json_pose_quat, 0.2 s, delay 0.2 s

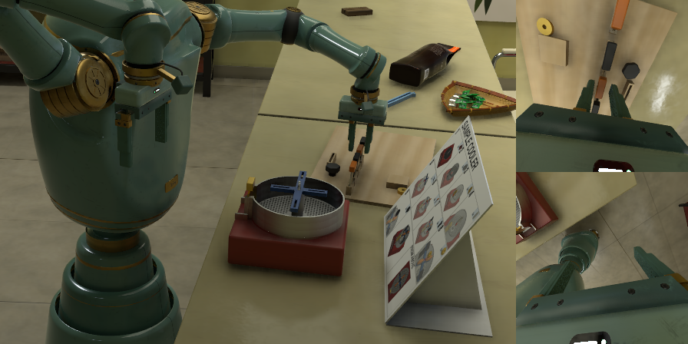R 279 -338 310, 0 0 -100, 0 -100 0, 110. L 472 375 82, 0 0 -100, -99 -13 0, 28. Base. Camera 958 -1521 897, -33 84 -42, 92 39 5
{"right": {"position": [0.279, -0.338, 0.310], "rotation": [0.000, -1.000, -0.001, 0.001], "gripper": 0.110}, "left": {"position": [0.472, 0.375, 0.082], "rotation": [0.002, -0.753, 0.658, 0.000], "gripper": 0.028}, "base": [0.000, 0.000, 0.000]}

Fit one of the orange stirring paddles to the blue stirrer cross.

{"left": {"position": [0.473, 0.375, 0.083], "gripper": 0.000}}
